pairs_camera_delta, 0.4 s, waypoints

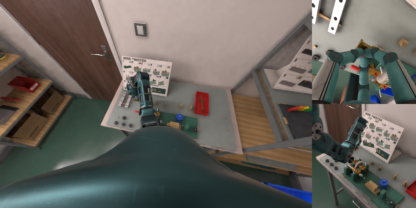R -148 -50 806, 0 49 87, 98 18 -10, 1, tips 0 -10 152, 7 4 152, -8 5 152. Base. Camera 823, 0 -50 -87

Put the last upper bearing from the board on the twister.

position x=+52 y=+92 z=-69 rotation rx=-0.3 ry=-0.9 rz=-1.9 grip=-1 thumb thumb_x=+0 thumb_y=+13 thumb_z=-7 index index_x=-13 index_y=-5 index_z=-7 middle middle_x=+16 middle_y=-6 middle_z=-9 | base forward=+0 left=+0 turn_left=+0.0
